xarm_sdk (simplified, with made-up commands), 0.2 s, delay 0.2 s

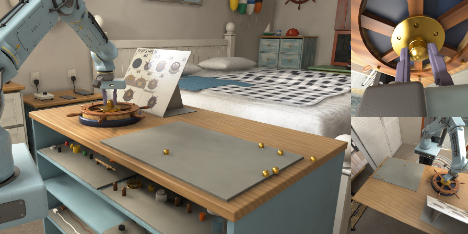R 507 419 71, -1 -1 -100, 88 -47 0, 27. Base. Camera 95 -767 332, 51 82 -25, 85 -53 1
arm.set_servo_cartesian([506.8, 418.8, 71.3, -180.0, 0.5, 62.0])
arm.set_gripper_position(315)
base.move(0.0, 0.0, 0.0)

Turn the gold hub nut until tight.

arm.set_servo_cartesian([516.1, 425.9, 70.1, -180.6, 0.3, 12.3])
arm.set_gripper_position(0)
base.move(0.1, 0.0, 0.0)
